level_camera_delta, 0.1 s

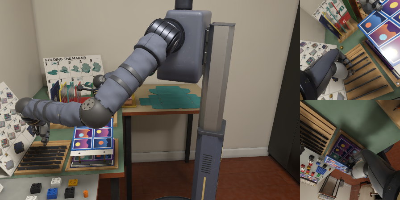R -242 503 1059, 9 17 -98, 2 99 17, 1, tips 15 38 124, 23 53 126, 6 54 125, -10 43 56, -22 42 51. L -426 540 930, 0 100 0, 12 0 -99, 3, tips 15 -34 125, 16 -59 126, 6 -43 74, -10 -40 66, -21 -40 60. Base. Camera 631, 1 35 94, 100 -2 0

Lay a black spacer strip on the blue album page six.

R500503499504500500499t502514495i498492497m500495498r500500500l500500500 L486515545500500501500t500501500i500500500m500500500r500500499l500500500 B500500500
